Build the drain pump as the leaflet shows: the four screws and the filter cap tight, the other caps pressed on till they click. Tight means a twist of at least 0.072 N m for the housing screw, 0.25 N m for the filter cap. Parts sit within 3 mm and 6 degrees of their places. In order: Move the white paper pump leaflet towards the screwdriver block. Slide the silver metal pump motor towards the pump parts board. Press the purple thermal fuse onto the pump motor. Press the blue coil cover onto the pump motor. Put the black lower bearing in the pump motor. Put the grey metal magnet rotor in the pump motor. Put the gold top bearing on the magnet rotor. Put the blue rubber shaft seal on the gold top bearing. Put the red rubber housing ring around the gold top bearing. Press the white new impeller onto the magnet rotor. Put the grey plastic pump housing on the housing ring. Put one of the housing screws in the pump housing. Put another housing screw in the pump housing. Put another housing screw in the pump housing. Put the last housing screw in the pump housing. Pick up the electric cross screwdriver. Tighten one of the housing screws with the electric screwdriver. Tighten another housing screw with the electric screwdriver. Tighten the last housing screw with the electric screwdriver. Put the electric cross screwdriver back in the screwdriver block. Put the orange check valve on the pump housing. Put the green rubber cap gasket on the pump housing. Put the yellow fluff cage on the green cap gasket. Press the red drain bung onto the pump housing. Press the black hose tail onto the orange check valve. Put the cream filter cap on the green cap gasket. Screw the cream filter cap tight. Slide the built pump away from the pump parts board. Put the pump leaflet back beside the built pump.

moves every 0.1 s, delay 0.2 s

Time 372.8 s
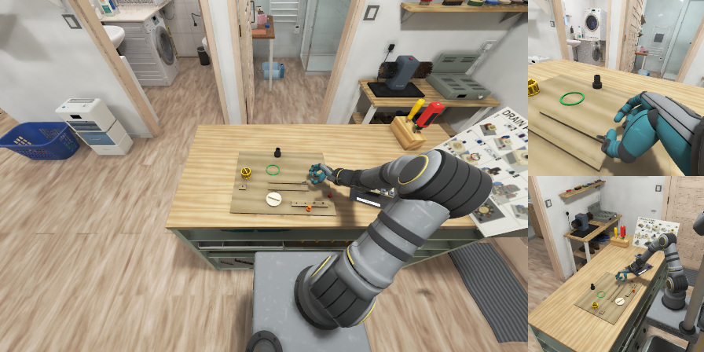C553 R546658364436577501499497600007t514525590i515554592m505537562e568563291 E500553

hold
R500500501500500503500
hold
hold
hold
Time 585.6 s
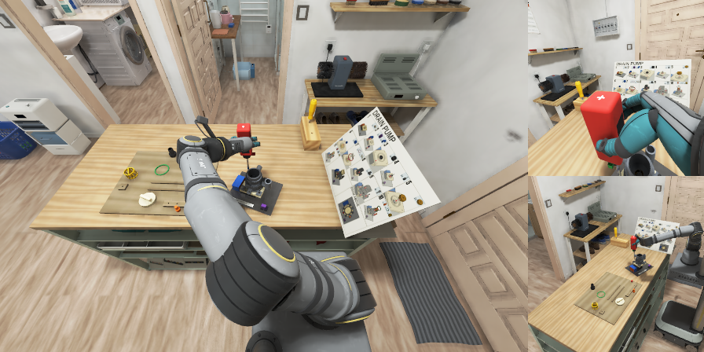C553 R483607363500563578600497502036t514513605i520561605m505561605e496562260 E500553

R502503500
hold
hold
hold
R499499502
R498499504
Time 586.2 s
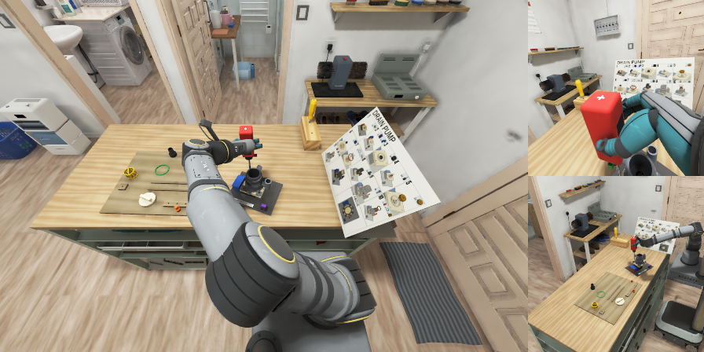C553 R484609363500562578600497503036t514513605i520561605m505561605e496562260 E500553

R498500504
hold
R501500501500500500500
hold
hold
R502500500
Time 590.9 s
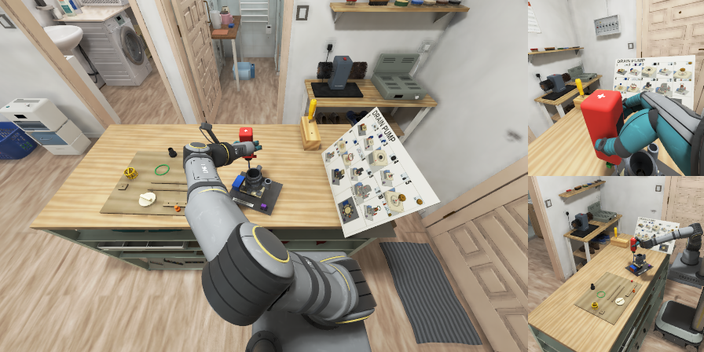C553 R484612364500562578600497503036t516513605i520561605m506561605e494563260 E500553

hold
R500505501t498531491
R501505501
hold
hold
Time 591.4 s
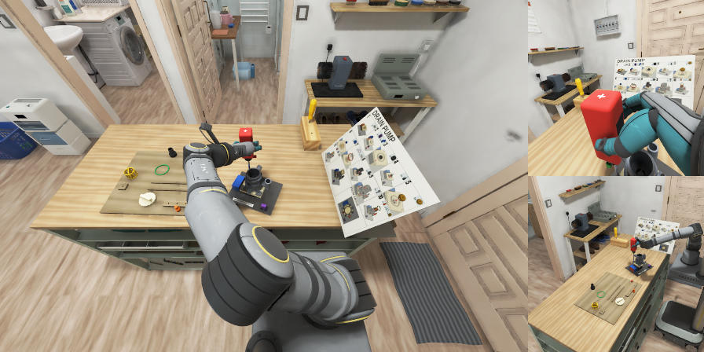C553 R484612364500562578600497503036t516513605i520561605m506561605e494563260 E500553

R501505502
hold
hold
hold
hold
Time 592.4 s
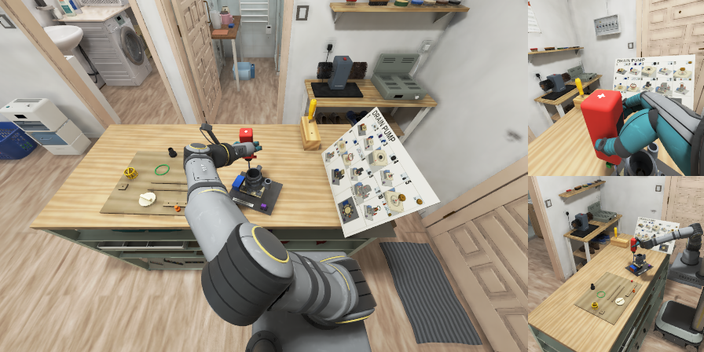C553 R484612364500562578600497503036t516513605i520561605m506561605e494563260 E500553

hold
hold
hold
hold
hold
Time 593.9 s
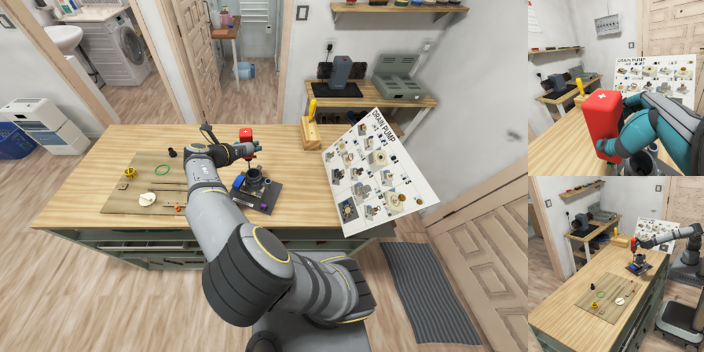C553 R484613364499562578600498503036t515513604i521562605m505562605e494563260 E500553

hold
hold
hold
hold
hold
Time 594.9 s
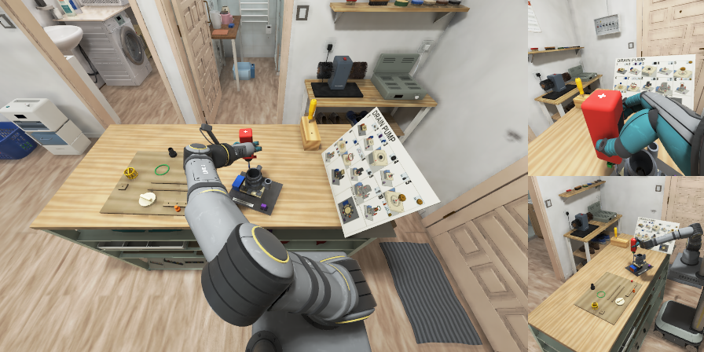C553 R484613364499562578600497503036t514513604i521561605m505562605e494563260 E500553

Rt500531491i497485497m500486496
R501499502
R501495502
R500490503
R501485503m499483494
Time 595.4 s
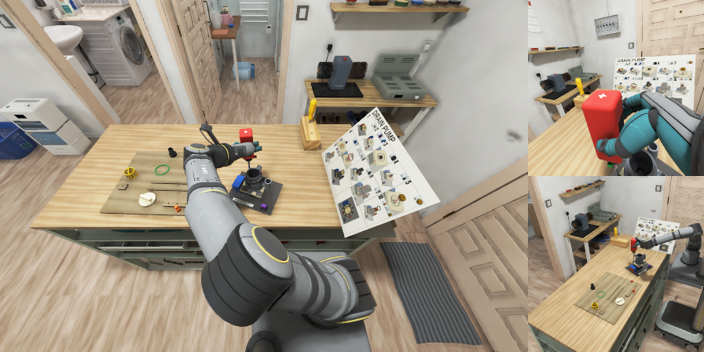C553 R484613364499562578600497503037t513514604i520562605m506563606e494563260 E500553

R501481502
R501482501
R501487501
hold
hold
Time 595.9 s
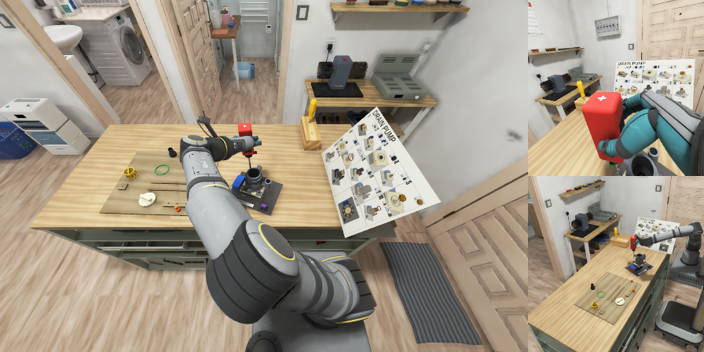C553 R484607364500563578600497503036t511514604i520562606m505563606e496562260 E500553

Rt505530491
hold
hold
R503495505500502500500
R507489512500505501500
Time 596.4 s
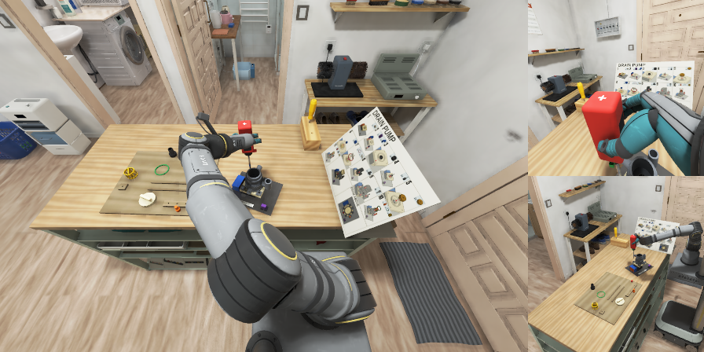C553 R484605365500563578600497503036t512514604i520562606m505563606e496562261 E500553

R514484515501506501500
R521481514501507501500
R528484506501506501500
R532489498501506501500
R531498489501506501500
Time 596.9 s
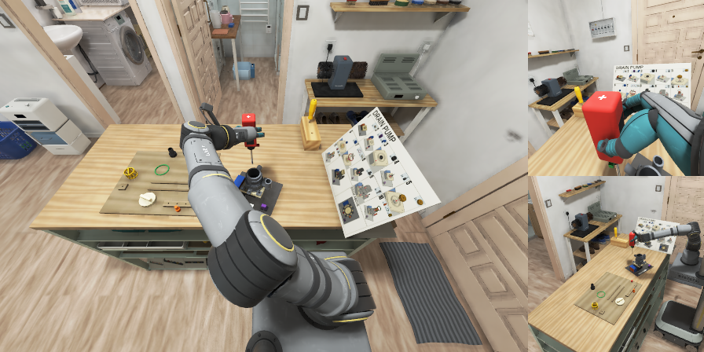C553 R486602368503562578600498497036t513514604i520562606m505563606e496562264 E500553

R527505481501506501500
R519512476501506501500
R512517473500506501500e499500482
R505518477500506501500e489508483
R500517483500505501500e482514485
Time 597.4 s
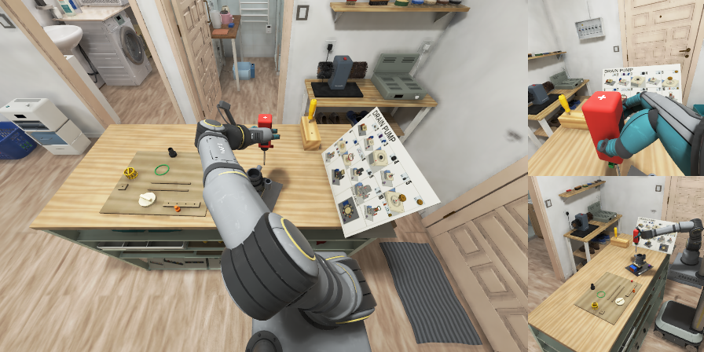C553 R499600364510561579599500487036t513514604i520562606m505563606e501558260 E500553

R498515491500504500500e483514491
R499513496500502500500e486512495
R501509499
hold
R501501500
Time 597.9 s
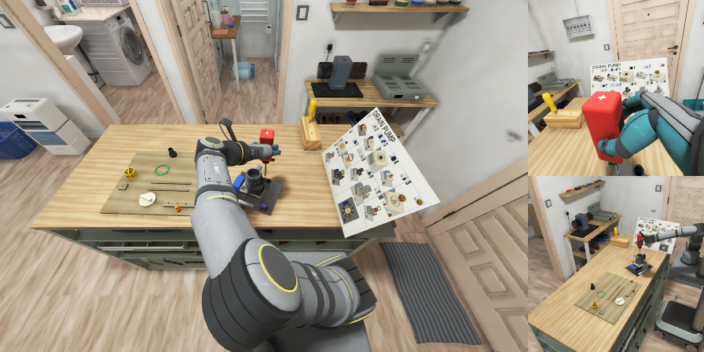C553 R500608357515561578598501481036t513514604i519562606m505563606e495563254 E500553

hold
hold
R503499501
R504500501e497504498
R504500501e494506496
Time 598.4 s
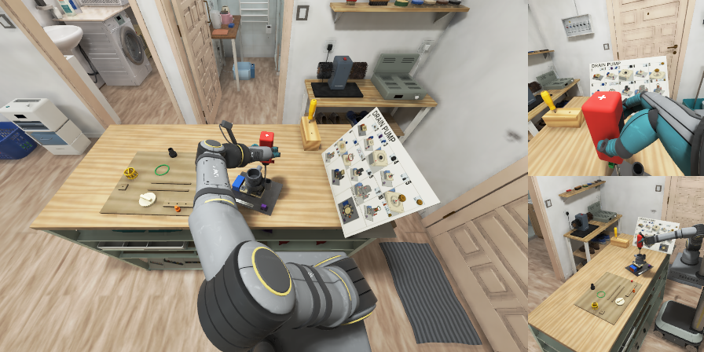C553 R500610357515561578598501480036t513514604i519562606m505563606e494564254 E500553

R502500501e493507496
hold
hold
hold
R501500500
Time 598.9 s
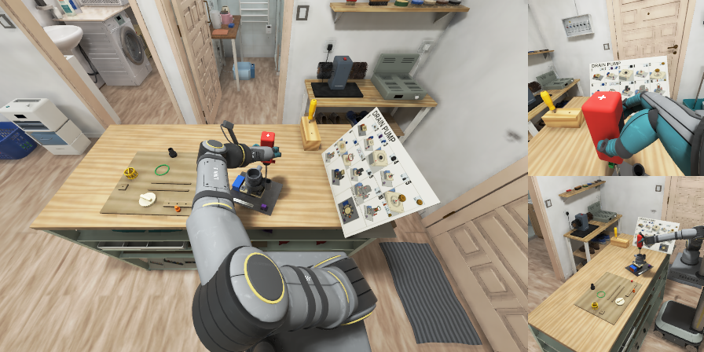C553 R501610357515561578598501480036t513514604i519562606m505563606e492566253 E500553

R502501500e496505497
R502502499e494507496
R502502499e493508496
R501503500e494507497
Re494507497
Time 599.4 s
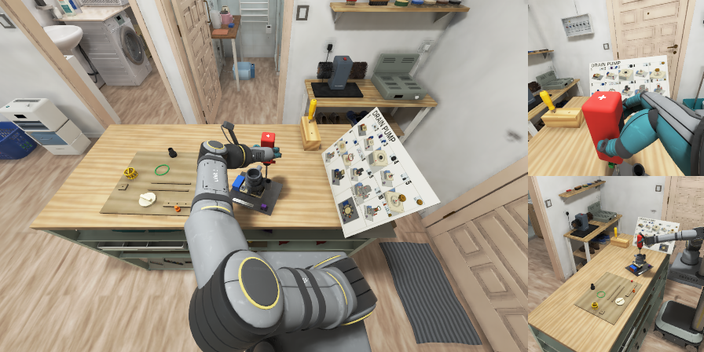C553 R501611357515561578598501480036t513514604i519562606m505563606e491567252 E500553

R502502500
Re495507497
R501503499
hold
R501503501
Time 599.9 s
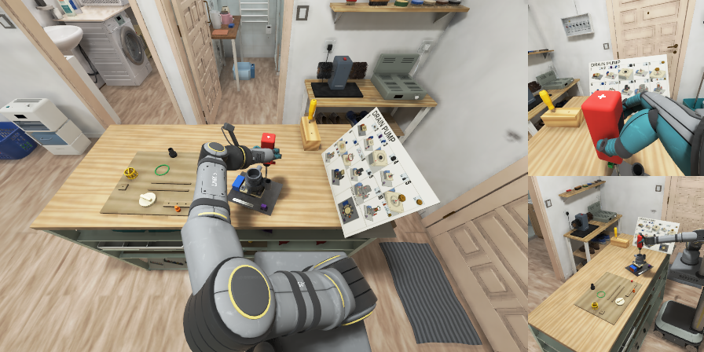C553 R501612357515561578598501480036t514514604i520562606m506562606e489570251 E500553

Ri499485496m498484494
hold
hold
hold
Rt500530491i499486496
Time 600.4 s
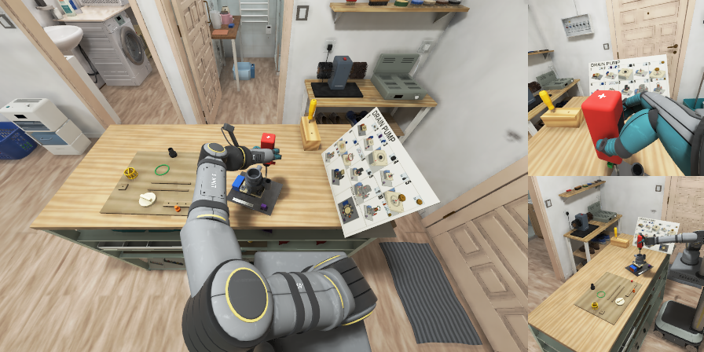C553 R501612357515561578598500480036t515513604i520562605m504562605e488571251 E500553

hold
hold
hold
hold
hold
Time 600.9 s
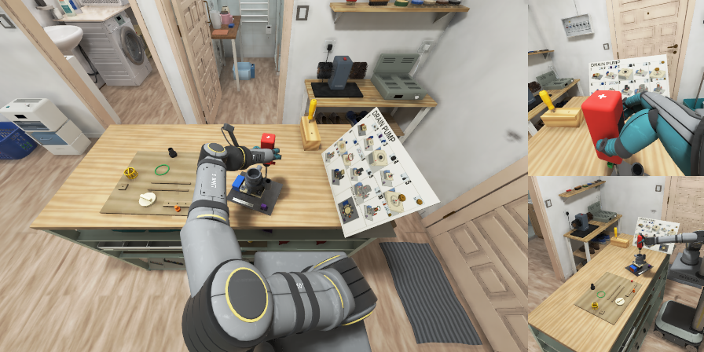C553 R501612357515561578598500480036t514513604i521562605m504562605e488571251 E500553

hold
R502503501
R501503501
hold
Rt499530492m500485495
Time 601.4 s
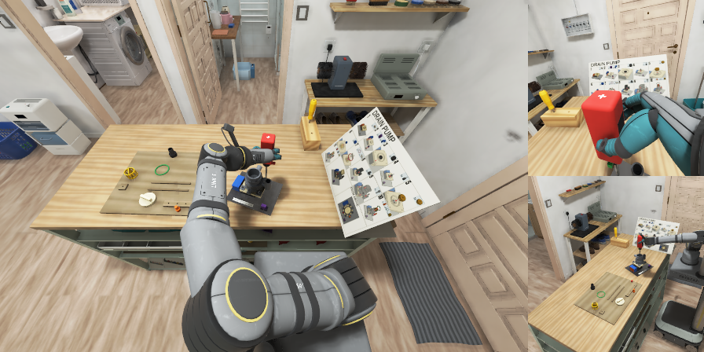C553 R501612357515561578598501480036t514513604i521562605m504562605e488571251 E500553

R501503502
hold
hold
R501504501
hold
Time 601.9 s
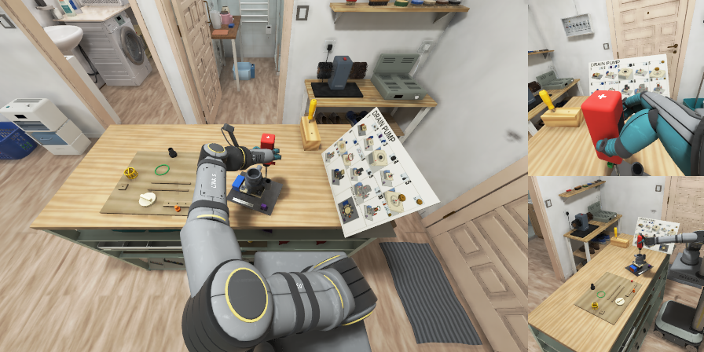C553 R501612357515560578598501480036t514513605i521561605m504562605e488571251 E500553

hold
hold
Rt498531491
hold
hold
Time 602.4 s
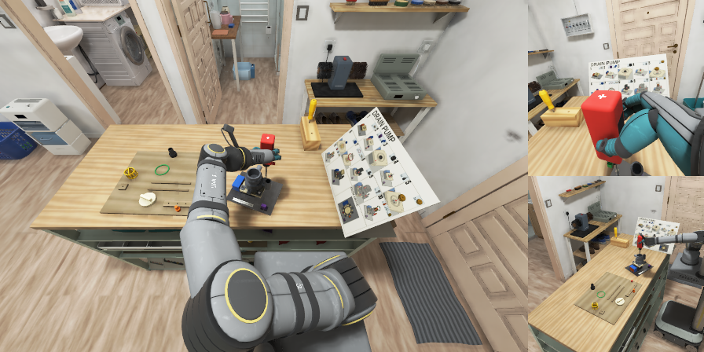C553 R501612357515560578598501480036t514513605i521561605m504562605e488571251 E500553

hold
hold
R502504501
hold
hold
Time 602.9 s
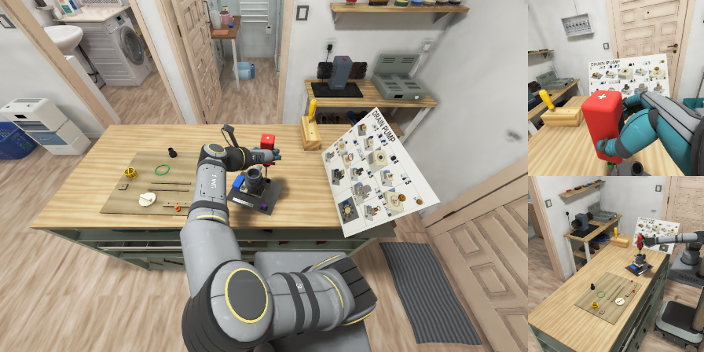C553 R501612357515560578598501480036t514513604i521561605m504562605e488571251 E500553

hold
hold
hold
R501504502
hold
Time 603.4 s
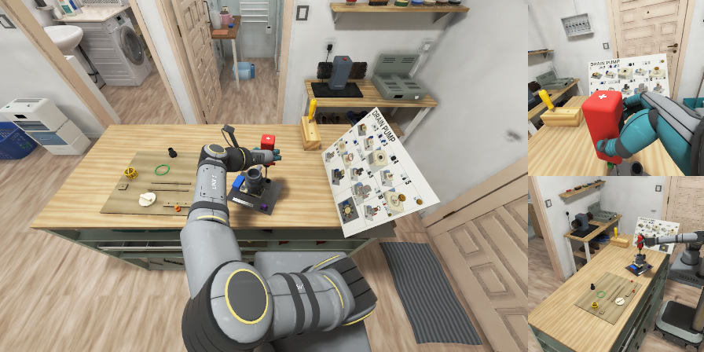C553 R501612356515560578598501480036t514513604i521561605m504562605e488571250 E500553

hold
hold
hold
hold
R501503501
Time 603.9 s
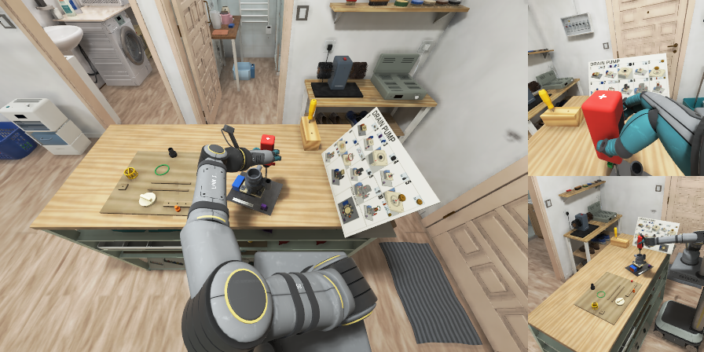C553 R501613356515560578598501480036t513513604i521561605m504562605e488571250 E500553

hold
hold
hold
R502503502
hold
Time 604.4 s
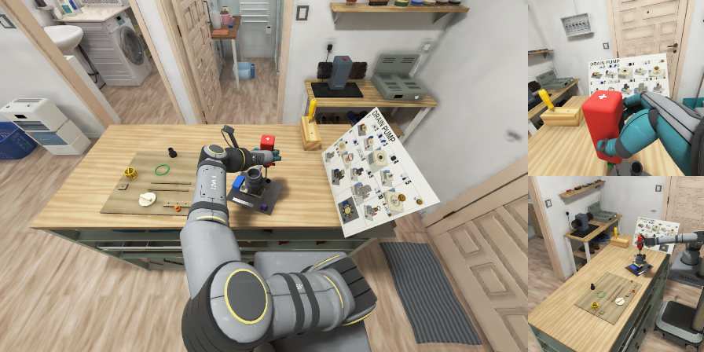C553 R501613356515560578598501480036t513513604i521561605m504562605e488571250 E500553

R502504502
hold
R502505502
hold
hold
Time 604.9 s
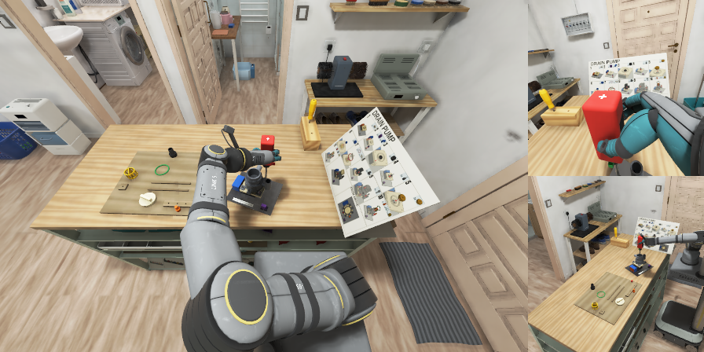C553 R501613356515560578598501481036t512513604i521561605m504562606e488571250 E500553

hold
hold
Rt504531491i497485497m500484494
hold
hold
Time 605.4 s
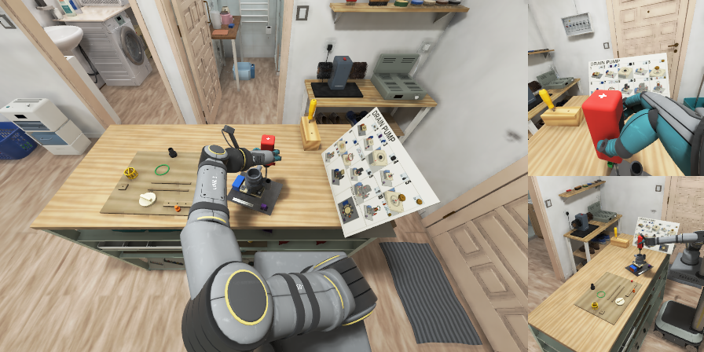C553 R501613356515560578598501481036t513513604i521562605m504562605e488571250 E500553

hold
Rt499530491
hold
hold
hold
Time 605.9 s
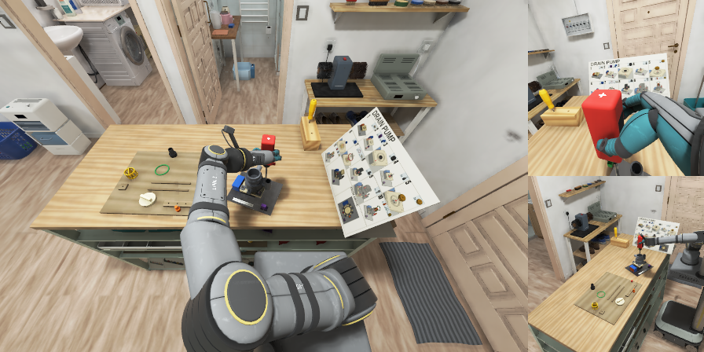C553 R501613356515560578598501481036t514514604i521562605m505563605e488571250 E500553

hold
hold
hold
hold
hold
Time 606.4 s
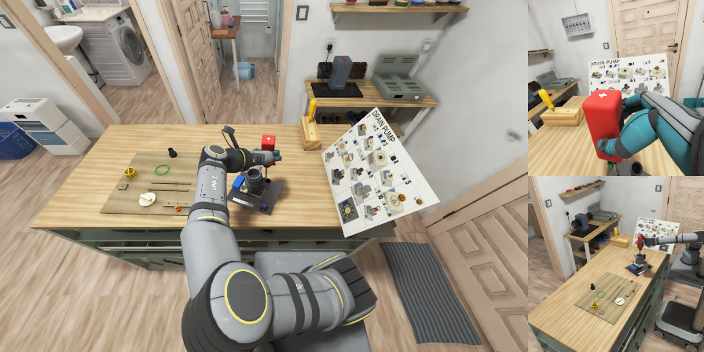C553 R501613356515560578598501481036t514514604i521562606m505563606e488571250 E500553

hold
hold
hold
hold
hold
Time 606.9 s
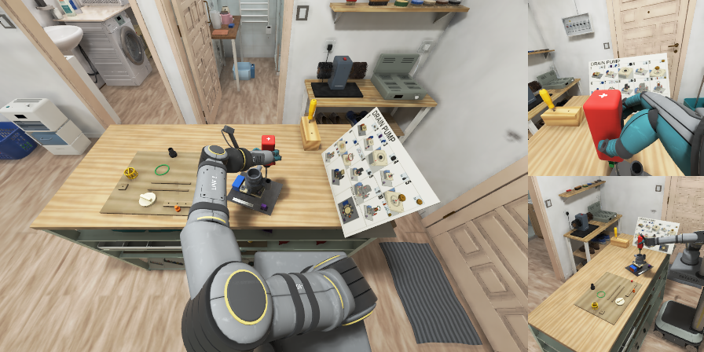C553 R501613356515560578598501481036t513514604i521562606m505563606e488571250 E500553

hold
hold
Rt499529492
hold
hold
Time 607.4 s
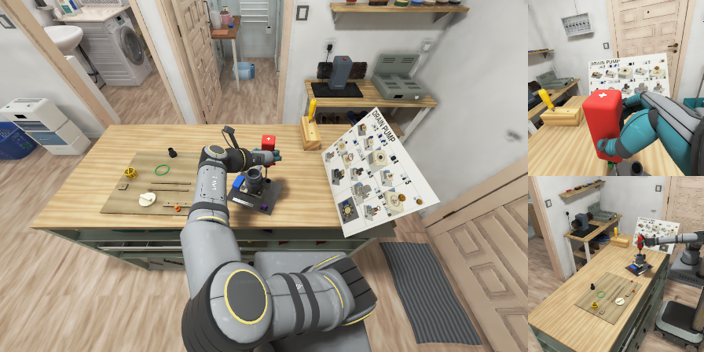C553 R501613356515560578598501481036t513514604i521562606m505563606e488571250 E500553

hold
hold
hold
hold
hold
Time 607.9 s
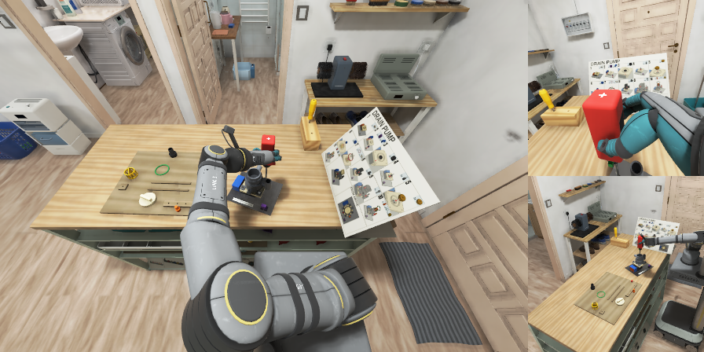C553 R501613356515560578598501481036t513514604i521562606m505563606e488571250 E500553

hold
hold
Rt503530491
hold
hold
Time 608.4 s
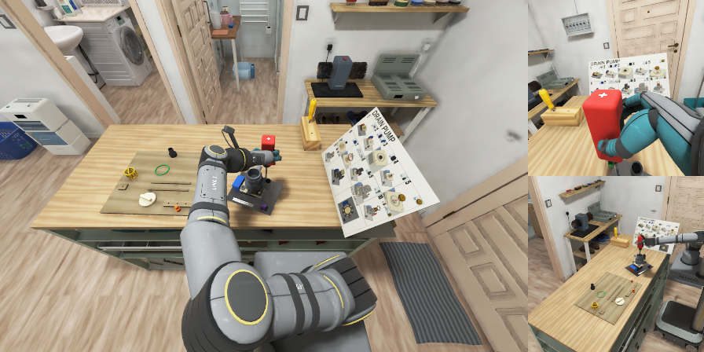C553 R501613356515560578598501481037t513514604i521562606m505563605e488571250 E500553

R501499502
R501493503
R501487503
R502481502
R503476499
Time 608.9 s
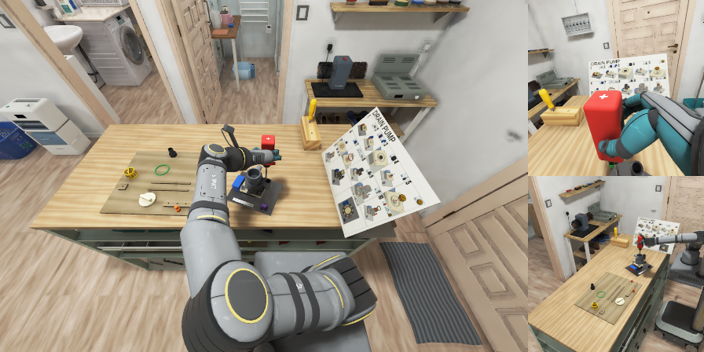C553 R501612356515561578598501481037t510514604i520562606m505564606e488571250 E500553

R503475498
R504477498
R504482498
R503489499
R502495500
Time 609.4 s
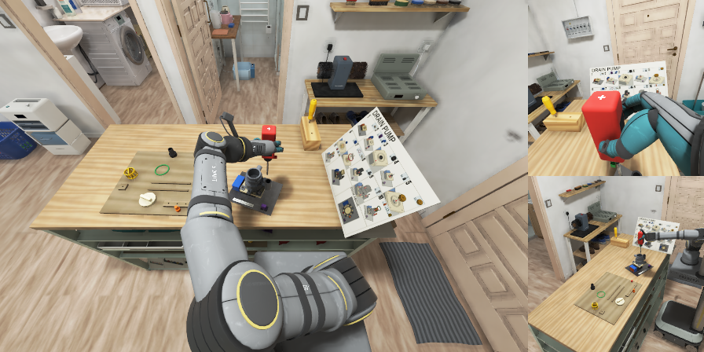C553 R502603356515561578598501480036t510514604i520562606m505564606e491568250 E500553

hold
hold
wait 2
Re495506498
Re485519495
Re476531493
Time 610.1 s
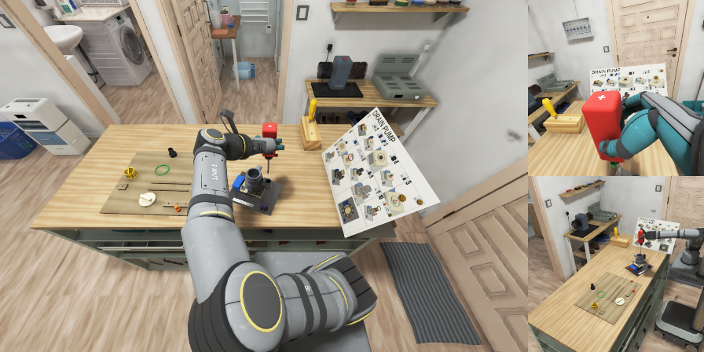C553 R502601356515561578598501480036t510514604i520562606m505564606e491567249 E500553

Re473539494
Re474543497
Re476545501
Re478547504
Re481547508
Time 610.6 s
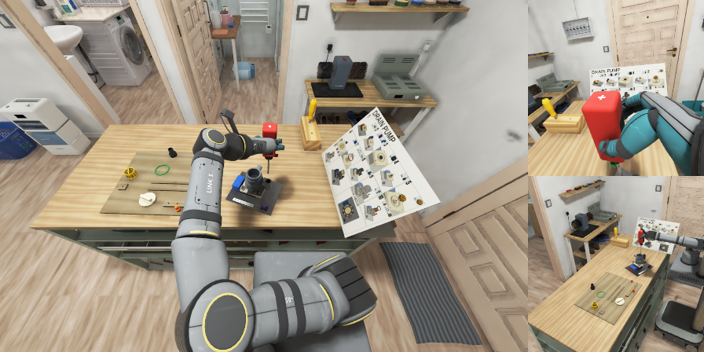C553 R502601356515561578598501480036t510514604i520562606m505563606e482580247 E500553

Re484549512
Re487550517
R501496496e492539513
R500491489
R498489480
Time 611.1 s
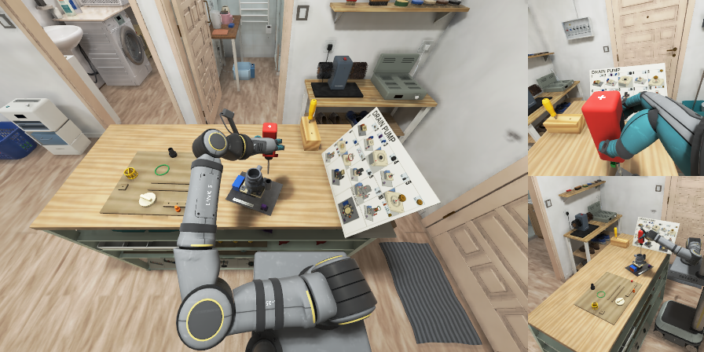C553 R502601356515561578598501480036t510514604i520562606m505563606e474602251 E500553

R495491474501501500500
R490498472
R486505474e503516482
R485513479500502499500
R486520487e502531495
